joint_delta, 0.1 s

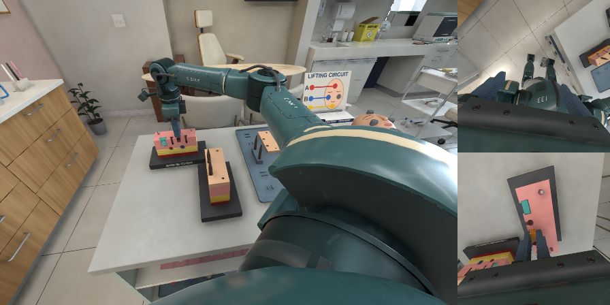R joints 90 48 -88 65 -91 92 -32, 564 -382 1011, 0 0 -100, 75 -66 0, 11. L joints 154 33 -92 93 -31 115 -107, 257 131 1387, 0 0 -100, 0 -100 0, 110. Torso joints 435. Base. Head -52 40. Camera 82 -67 1373, 47 -60 -64, -79 -62 0

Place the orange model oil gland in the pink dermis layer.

R497498499495499497497489 L499499500499499500499500 B500500500
